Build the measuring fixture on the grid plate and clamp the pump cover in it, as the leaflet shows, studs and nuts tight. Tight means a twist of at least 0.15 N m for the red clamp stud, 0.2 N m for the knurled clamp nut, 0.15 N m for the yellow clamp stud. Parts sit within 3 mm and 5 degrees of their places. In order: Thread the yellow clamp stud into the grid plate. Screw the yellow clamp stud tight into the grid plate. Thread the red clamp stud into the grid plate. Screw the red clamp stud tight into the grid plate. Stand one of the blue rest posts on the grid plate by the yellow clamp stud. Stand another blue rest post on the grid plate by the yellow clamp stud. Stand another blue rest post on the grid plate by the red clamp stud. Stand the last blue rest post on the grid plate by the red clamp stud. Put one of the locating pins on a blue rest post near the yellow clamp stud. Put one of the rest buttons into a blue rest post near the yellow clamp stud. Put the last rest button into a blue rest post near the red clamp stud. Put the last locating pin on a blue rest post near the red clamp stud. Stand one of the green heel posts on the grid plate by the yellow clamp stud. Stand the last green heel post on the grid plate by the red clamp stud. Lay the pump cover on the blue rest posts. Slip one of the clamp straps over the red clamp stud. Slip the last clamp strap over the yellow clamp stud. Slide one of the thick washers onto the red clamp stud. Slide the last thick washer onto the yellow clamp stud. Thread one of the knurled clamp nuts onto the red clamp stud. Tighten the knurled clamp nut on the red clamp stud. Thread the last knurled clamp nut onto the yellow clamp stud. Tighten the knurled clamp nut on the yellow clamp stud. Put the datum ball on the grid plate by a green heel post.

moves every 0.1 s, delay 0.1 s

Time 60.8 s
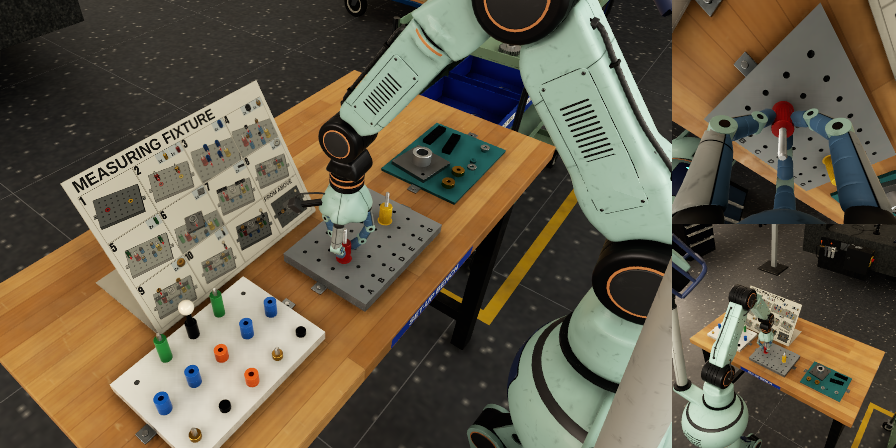C543 R502681428500600500543500590019t500481646i513510646m486510646e549551398

R500499496499559500500
R499499496499560500500
R499500497500559500500
R499499497500559500500
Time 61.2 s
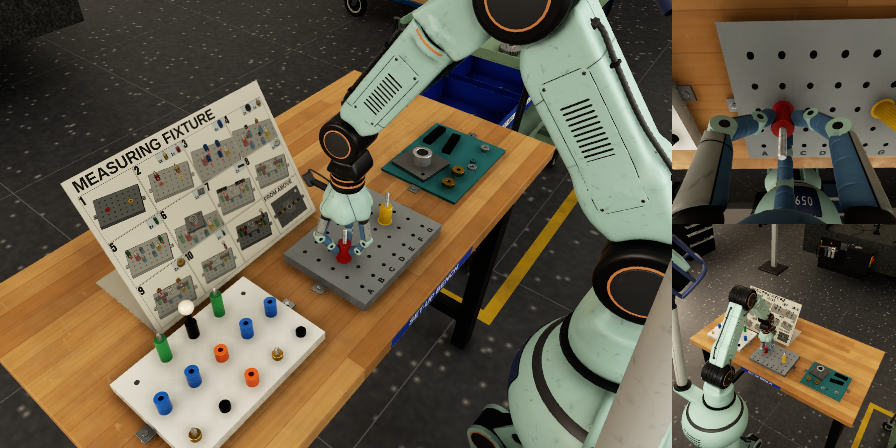C543 R502681428500600500599500513019t500481646i514509646m487510646e549551398

R498499497500556500500
R498499498500535500500
R498499498
Ri483491491m514483489
